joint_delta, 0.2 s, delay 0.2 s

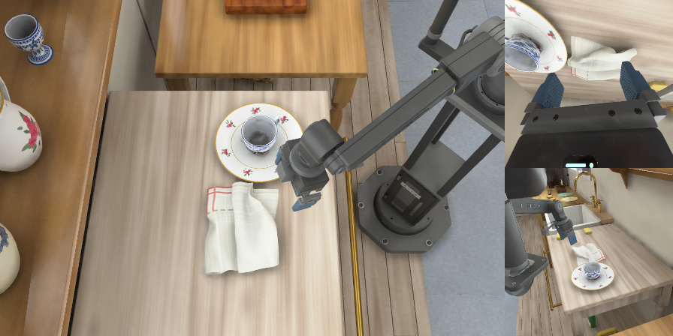R joints 10 44 63 -6 63 19, 569 -164 161, 15 -13 -98, 44 90 -5, 94. Camera 862 46 1039, -27 -30 -92, -72 70 -2

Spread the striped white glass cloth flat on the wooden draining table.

R477523455528570598500
